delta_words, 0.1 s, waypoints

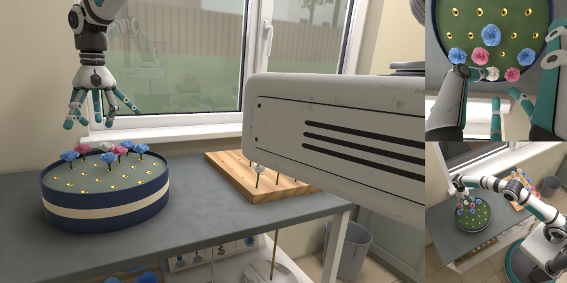R -312 146 678, 0 100 3, -89 -1 46, 55, tips 0 -36 147, 113 -37 129, 21 29 147, -21 29 146, -113 -37 129. Base. Camera 347, 1 28 96, 100 -3 0

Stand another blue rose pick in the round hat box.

R right 67 down 1 away 10 tipaway 0 open 1t500500500i500500500m500500500r500500500l502501501 B500500500
